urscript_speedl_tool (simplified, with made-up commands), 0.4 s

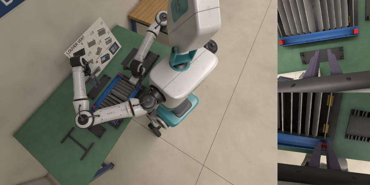R -59 859 419, 1 100 0, 54 -1 84, 15. L -359 776 398, 0 100 0, -55 0 -84, 24. Base. Camera 929, -7 92 38, 100 7 0

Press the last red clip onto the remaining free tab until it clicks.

right: speedl(in_tool([0.002, 0.001, 0.007, -0.01, 0.00, 0.00]), a=5)
right: rq_move(195)
left: speedl(in_tool([0.000, 0.000, 0.000, 0.00, 0.00, 0.00]), a=5)
left: rq_move(207)
set_base([0.000, 0.000, 0.000])
